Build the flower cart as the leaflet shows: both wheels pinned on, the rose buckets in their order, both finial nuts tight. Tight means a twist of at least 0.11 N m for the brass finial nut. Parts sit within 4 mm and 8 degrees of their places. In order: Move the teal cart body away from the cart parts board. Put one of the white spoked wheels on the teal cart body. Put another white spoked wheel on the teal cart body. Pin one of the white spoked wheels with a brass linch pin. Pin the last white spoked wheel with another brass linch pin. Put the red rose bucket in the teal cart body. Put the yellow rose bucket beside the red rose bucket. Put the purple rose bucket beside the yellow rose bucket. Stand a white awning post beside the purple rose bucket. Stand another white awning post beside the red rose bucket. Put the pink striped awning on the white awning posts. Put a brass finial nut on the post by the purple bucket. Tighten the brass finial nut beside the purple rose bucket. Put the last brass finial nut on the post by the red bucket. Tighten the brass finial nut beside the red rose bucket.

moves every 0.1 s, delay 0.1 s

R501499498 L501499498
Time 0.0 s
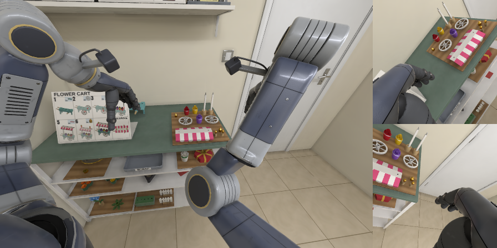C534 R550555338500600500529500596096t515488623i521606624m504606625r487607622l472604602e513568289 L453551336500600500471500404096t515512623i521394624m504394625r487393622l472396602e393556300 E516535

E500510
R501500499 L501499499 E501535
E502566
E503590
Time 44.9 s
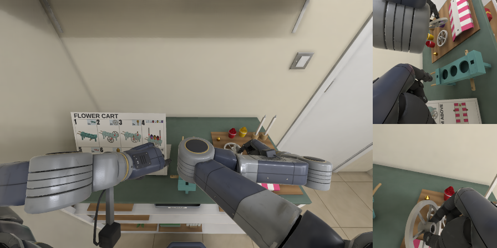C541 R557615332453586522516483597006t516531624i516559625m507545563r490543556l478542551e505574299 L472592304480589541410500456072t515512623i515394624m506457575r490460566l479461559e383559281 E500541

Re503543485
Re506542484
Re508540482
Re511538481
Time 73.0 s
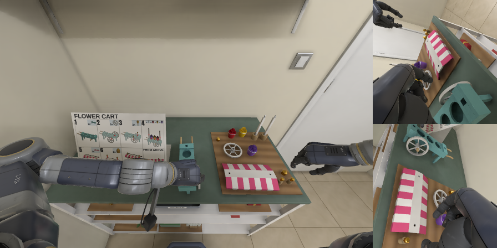C541 R602605310507599515410500544024t515519624i515575625m507543574r490540566l479539560e616598233 L502613310501586551400500502067t514509624i515398624m506456574r490460566l479461559e399572300 E500541

L529490530500492500500e536492524
R499499499 L532492532500491500500
L533493532500492500500
L533494531500492499500
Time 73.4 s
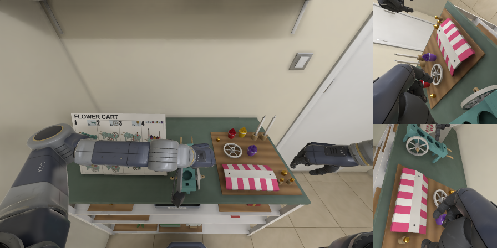C541 R602605310507599515410500544024t515519624i515575625m507543574r490540566l479539560e616599233 L514610323494587550401499490067t514509624i515398624m506456574r490460566l479461559e414569310 E500541

L531496528501493499500e536495512
L529499524501494500500
L527502522501495500500
L526506521501496500500
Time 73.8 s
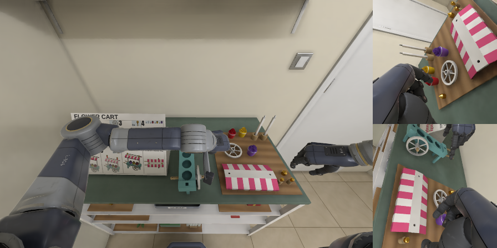C541 R602605310507599515410500544024t515519624i515575625m507543574r490540566l479539560e616598233 L528608335489587548402499479067t514509624i515398624m506456574r490460566l479461559e431567315 E500541

L526510520501496500500
L527512520501495500500
L528514519502495500500e532504500
L528517517502496499500
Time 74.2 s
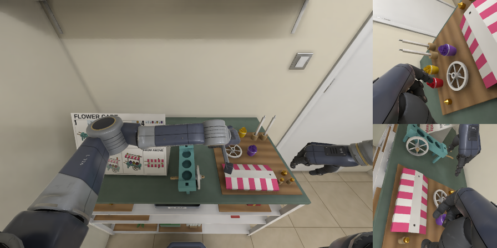C541 R602605310507599515410500544024t515519624i515575625m507543574r490540566l479539560e616598233 L540612345485587548404498472067t514509624i515398624m506456574r490460566l479461559e445569317 E500541

L529519517502496499500
L528521517502497500500
L526522514502497500500
L523521512
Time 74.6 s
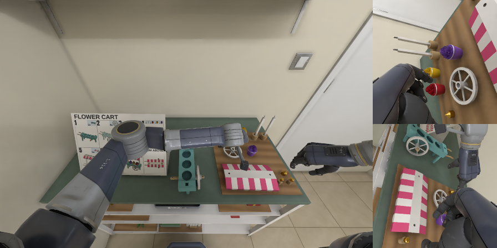C541 R601605310507599515410500544024t515519624i515575625m507543574r490540566l479539560e616599233 L553621353481586548406499466067t514509624i515398624m506456574r490460566l479461559e460572315 E500541

L518517508501498499500
L512512506
L505506502501500500500
L501502500
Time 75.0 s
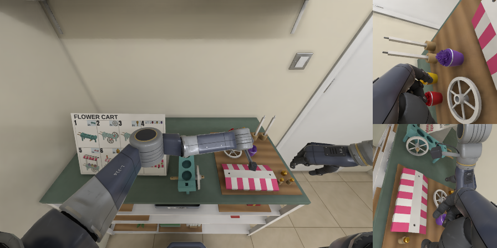C541 R601605310507599515410500544024t515519624i515575625m507543574r490540566l479539560e616599233 L562628357480585548407499463067t514509624i515398624m506456574r490460566l479461559e470576311 E500541

Le501497501
hold
hold
L499502501t500495500i500507501
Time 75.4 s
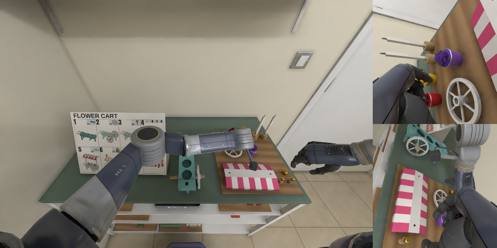C541 R601604310507599515410500544024t515519624i515575625m507543574r490540566l479539560e616598233 L563628357480585549407499463067t514509624i515398624m506456574r490460566l479461559e471574311 E500541

L499508503t500487500i500515501
L500511504
L501513504t500489500i500511500
L500514504t500487500i500511500
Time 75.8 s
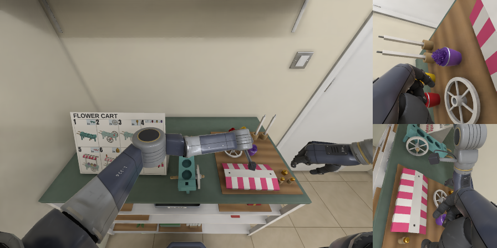C541 R601604310507599515410500544024t515519624i515575625m507543574r490540566l479539560e616598233 L563631359480585549407499463049t515498624i515411626m506456574r490460566l479461559e472576311 E500541

L500514503501500499500t500486500i500511500
L500512502t500494500i500506500
L500510501t501495500i501505500r500500499
L499508501t501500500i500503500r500499500
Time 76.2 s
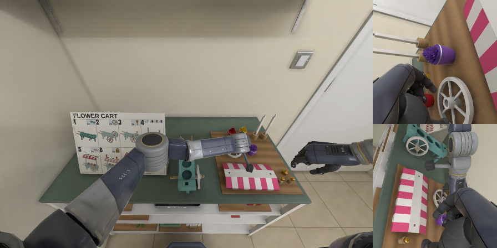C541 R601604310507599515410500544024t515519624i515575625m507543574r490540566l479539560e616598233 L563637361480585549407500463030t515484624i515423626m506456574r490460566l479461559e474579309 E500541

L499507501t500497500
L499506500i500504499
L499504499t500489499i501512498m500500498r500500498l500499498
L499502500t500498500i500503500m500501500r500501500l500499500
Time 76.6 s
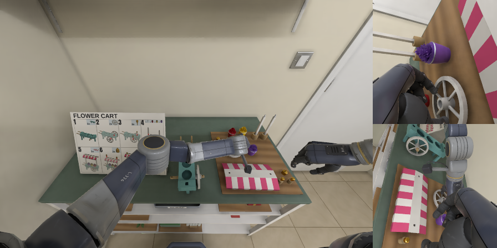C541 R601604310507599515410500544024t515519624i515575625m507543574r490540566l479539560e616598233 L563640362480585549407500463027t515483624i515425626m506456574r490459566l479461559e474581309 E500541

Lt500501500i499496501l500500501
L499500499i499493501r500500501
Lm500500501
hold
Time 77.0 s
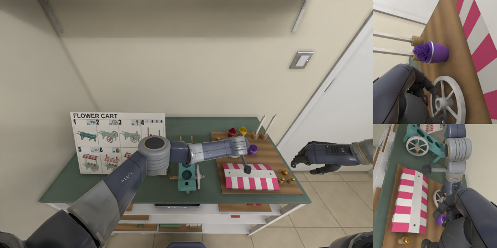C541 R601604310507599515410500544024t515519624i515575625m507543574r490540566l479539560e616598233 L563642362480585549407500463023t515480624i515427626m506457574r490460566l479461560e475581308 E500541

hold
hold
hold
L498498499
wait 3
L500500499
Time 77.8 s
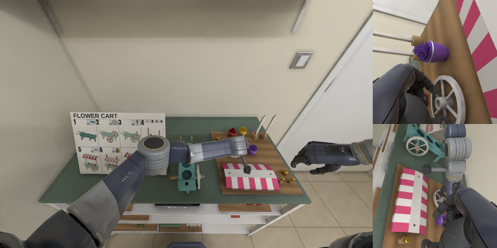C541 R601604310507599515410500544024t515519624i515575625m507543574r490540566l479539560e616598233 L563642362480585549407500463024t515481624i515426626m506457574r490460566l479461560e474581309 E500541

L501502498
hold
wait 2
Lt500494500i500505500
hold
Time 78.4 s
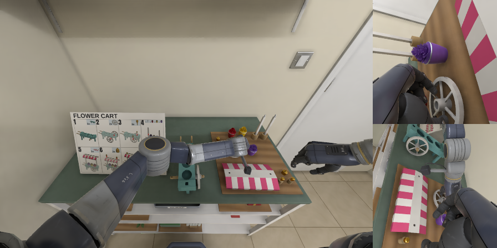C541 R601604310507599515410500544024t515519624i515575625m507543574r490540566l479539560e616598233 L564642362480585549407500463024t515481624i515426626m506457574r490460566l479461560e475582308 E500541

Li500506500
Lt500496500i500506500
Lt500496500i500506500
Lt500496500i500506500
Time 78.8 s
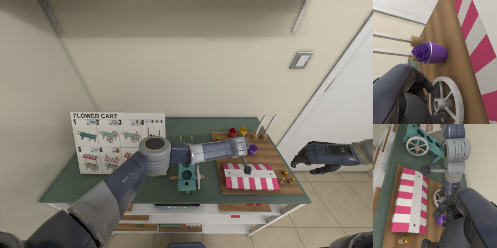C541 R601604310507599515410500544024t515519624i515575625m507543574r490540566l479539560e616598233 L564642362480585549407500463015t515475624i515432626m506457574r490460566l479461560e475582308 E500541

Lt500496500i500506500
Lt500496500i501506500
Lt500496500i501506500
Lt500497499i500505498l500500499
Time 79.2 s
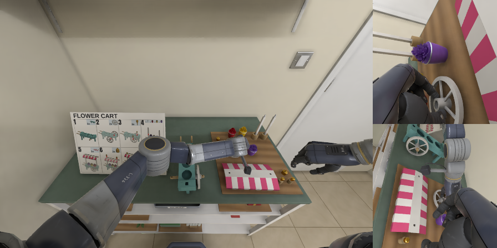C541 R601604310507599515410500544024t515519624i515575625m507543574r490540566l479539560e616598233 L564642362480585549407500463008t515471625i515438626m506457574r490460566l479461560e475582308 E500541

Lt501492497i501509496m500500498r500500498l500500498
Lt501486496i502514495m500500497r500500497l501500497
Lt501485495r500500497
Lm500500497r500500497l501499497
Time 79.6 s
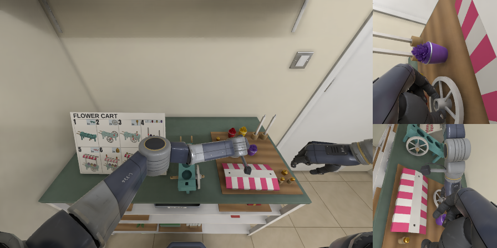C541 R601604310507599515410500544024t515519624i515575625m507543574r490540566l479539560e616598233 L564642362480585549407500463007t515470624i516440625m506457573r490460564l479461558e475582308 E500541

Lm500500497r500500497
Lt501486496i502514495m500500497r500500497l500500498
Lm500500497r500500497l500500498
L499498499
L499497499m500500497r500499497l500499498
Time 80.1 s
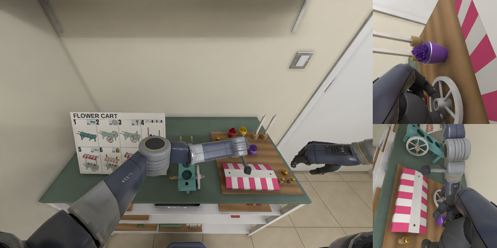C541 R601604310507599515410500544024t515519624i515575625m507543574r490540566l479539560e616598233 L564642362480585549407500463006t515469624i516440626m506456569r490460560l479460554e475582308 E500541

L499494500
L499492500m500500497l500499498
L499489499e501492501
L498487499m500499497r499499499l500499499
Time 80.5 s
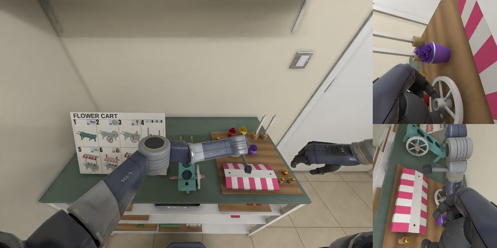C541 R601604310507599515410500544024t515519624i515575625m507543574r490540566l479539560e616598233 L564640362480585549407500463006t515470624i516440625m506456566r490459557l479459552e475581309 E500541

L497485498
L497482496
L496479496r500498499
L494479496
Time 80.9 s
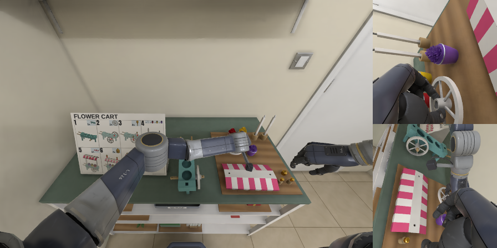C541 R601605310507599515410500544024t515519624i515575625m507543574r490540566l479539560e616598233 L563635361481585550407500463007t515470624i516440625m507455563r490458556l478458551e473578310 E500541

L495481496
L497484496
L498490497
hold
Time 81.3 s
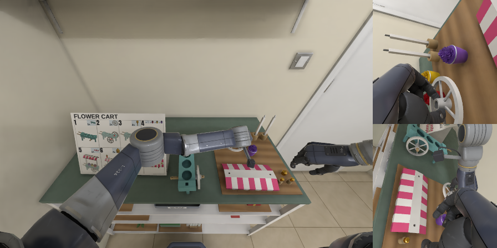C541 R601605310507599515410500544024t515519624i515575625m507543574r490540566l479539560e616598233 L562627360480585549407500463007t515470624i516440625m507455563r490457556l478458551e470575312 E500541

hold
hold
R493499499501499499500t500491500i500509500 L493493497498499499500
R487499499t500482500i500517500 L486487495497498499500e487492505
